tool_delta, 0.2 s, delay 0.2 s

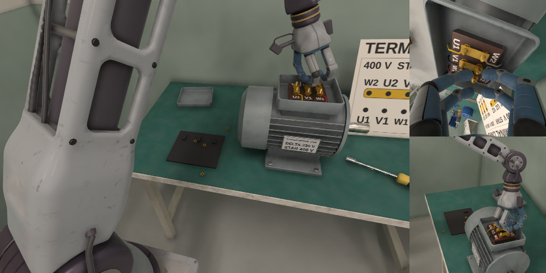R 271 300 513, 33 93 -18, -5 20 98, 13, tips 18 -15 130, 18 15 131, -18 14 130, -18 -14 131. Base. Camera 535, -5 68 73, 100 7 0

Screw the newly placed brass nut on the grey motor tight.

R503511497478485432500t500500500i500500500m500500500r500500500 B500500500
